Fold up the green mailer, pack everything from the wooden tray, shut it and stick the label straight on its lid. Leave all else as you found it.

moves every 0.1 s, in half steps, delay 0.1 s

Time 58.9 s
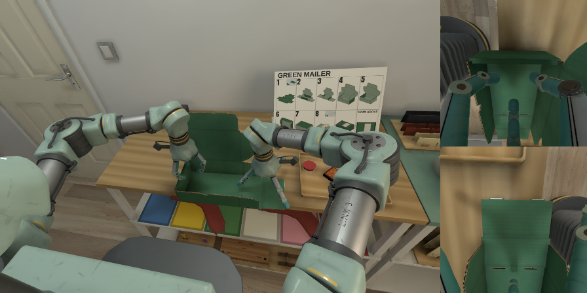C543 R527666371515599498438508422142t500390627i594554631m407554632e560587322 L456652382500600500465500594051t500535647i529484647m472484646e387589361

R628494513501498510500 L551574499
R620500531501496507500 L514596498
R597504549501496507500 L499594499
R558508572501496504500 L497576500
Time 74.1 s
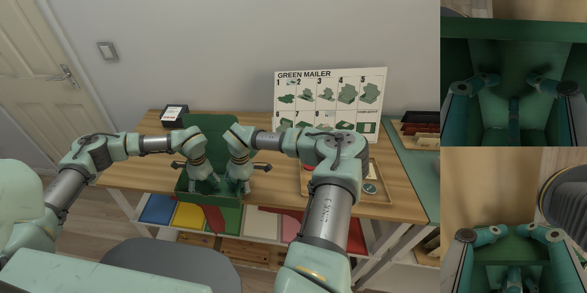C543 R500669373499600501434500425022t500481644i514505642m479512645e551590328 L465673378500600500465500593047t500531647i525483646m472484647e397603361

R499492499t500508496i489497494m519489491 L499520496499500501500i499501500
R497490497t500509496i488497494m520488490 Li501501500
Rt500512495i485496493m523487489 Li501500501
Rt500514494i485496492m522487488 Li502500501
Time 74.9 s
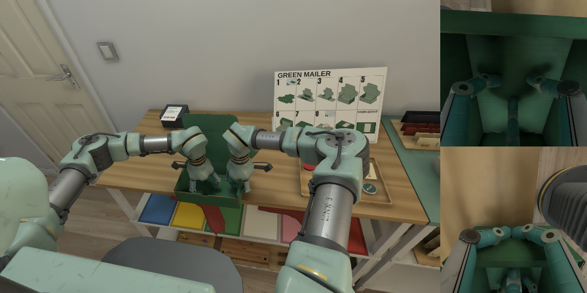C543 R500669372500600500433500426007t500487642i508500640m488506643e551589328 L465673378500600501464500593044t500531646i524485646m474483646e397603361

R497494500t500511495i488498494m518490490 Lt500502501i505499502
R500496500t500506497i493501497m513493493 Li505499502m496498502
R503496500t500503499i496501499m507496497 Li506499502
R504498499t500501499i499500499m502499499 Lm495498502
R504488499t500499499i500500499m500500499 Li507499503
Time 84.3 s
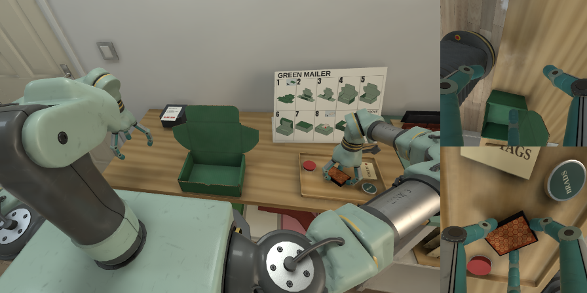C543 R589672380500600500456500410058t500463646i531517646m467520646e595588313 L406630397500600500443500582100t500558647i550471646m450471646e345577363

R497442497
R485400498501506499500t500517495m519485493
R465380497500510500500
R434402496500518500500
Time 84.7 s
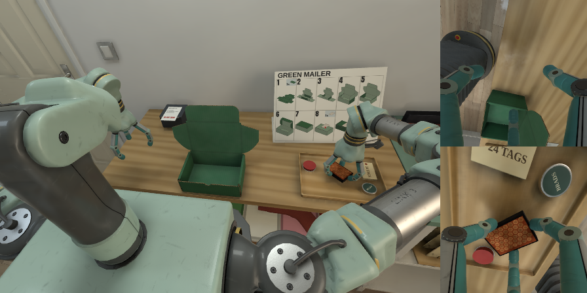C543 R588663379500600500455500411058t500463646i531517646m467520646e596584311 L406630397500600500443500582100t500558647i550471646m450471646e345577363

R404446493500526500500
R380484493500530500500i484491495m518484493e483486532
R366498493500532500500
R356500491499534501500
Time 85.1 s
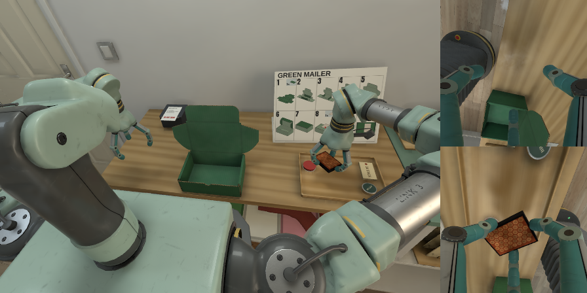C543 R572650379501600501442501418058t500463646i531517646m467519646e595578313 L406629397500600500443500582100t500558647i550471646m450471646e345577363

R349500492499534501500
R351496498499534501500
R358494505500534500500
R362492515501530501500
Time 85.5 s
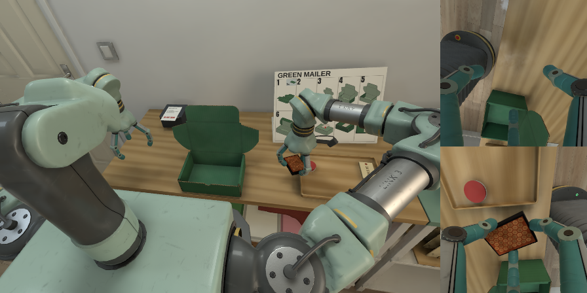C543 R544650378501600500426501433058t500463646i530517646m466519646e588577325 L406630397500600500443500582100t500558647i550471646m450471646e345577363

R363494520501524501500
R364496524500522503500
R366498523499522501500i486491495m518483492e404504585
R366498523500520500500
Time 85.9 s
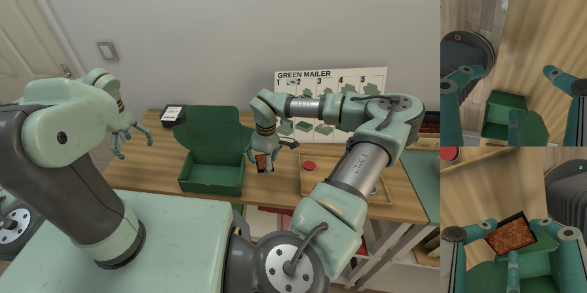C543 R518650382501600500415501447057t500463646i530517646m466519646e574578341 L406630397500600500443500582100t500558647i550471646m450471646e345577363

R364498524501520501500
R367498524501520501500
R369498523501520501500
R367506521501516501500
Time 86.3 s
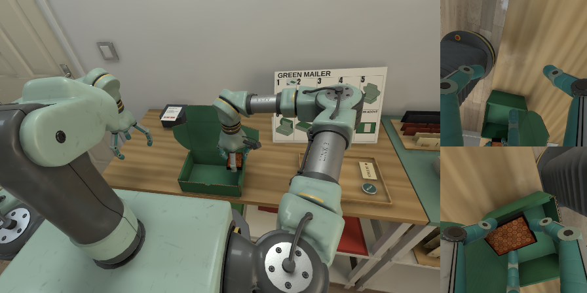C543 R492650387501600500409500459057t500463646i530517646m466518646e554579356 L406630397500600500443500582100t500558647i550471646m450471646e345577363

R369520520501512501500
R398546513i487491496
R435568506
R475584499501502501500
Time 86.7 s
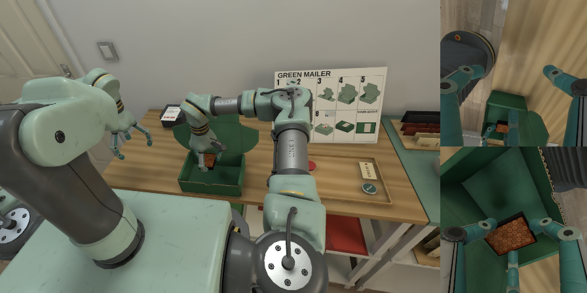C543 R468654392501600500406501467057t500463646i530517646m466518646e532584364 L406630397500600500443500582100t500558647i550471646m450471646e345577363

R494584497
R504570496
R505550493i489491496
R503524494
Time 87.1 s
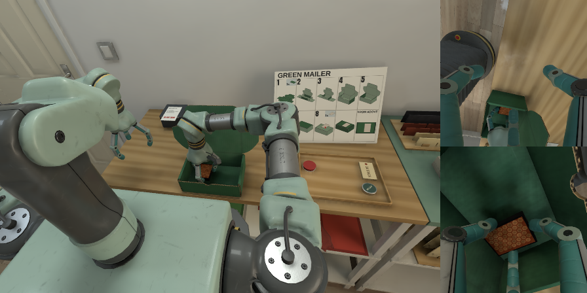C543 R465670392500600500405500468057t500463646i530517646m466518646e528595365 L406630397500600500443500582100t500558647i550471646m450471646e345577363

hold
hold
hold
R501498499500500500500
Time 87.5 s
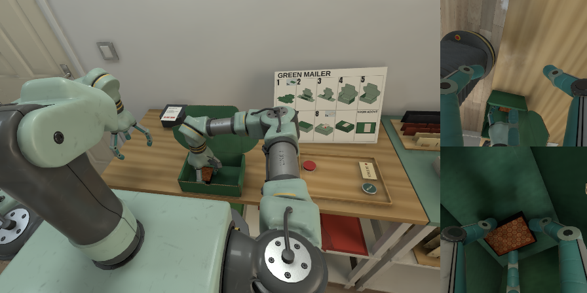C543 R465672392500600501405501468057t500463646i530517646m466518646e528597365 L406630397500600500443500582100t500558647i550471646m450471646e345577363

hold
hold
hold
Ri490492497m518483493
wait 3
Rt499516495i491492497m518485493
Rt500508498i495496499m508492498
Rt500499500i500501500m500500501
Rt500499500i501501500m499501500
Rt500498500i502502500m498501500
Rt500497500i503502500m497501500
Rt500495500i506504500m495502500
Rt500495500m496503500
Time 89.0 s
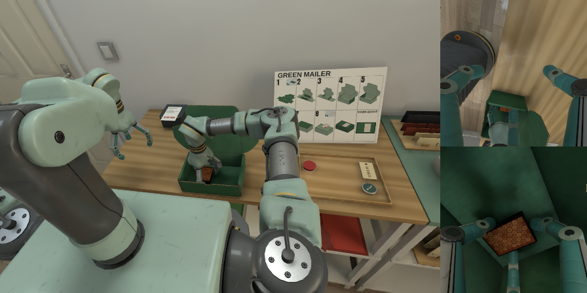C543 R465673392500600501405501468063t500459647i533518646m464520647e528597365 L406630397500600500443500582100t500558647i550471646m450471646e345577363

Rt500497500i504503500m499502500
Rt500499500m500501500
hold
R501480499
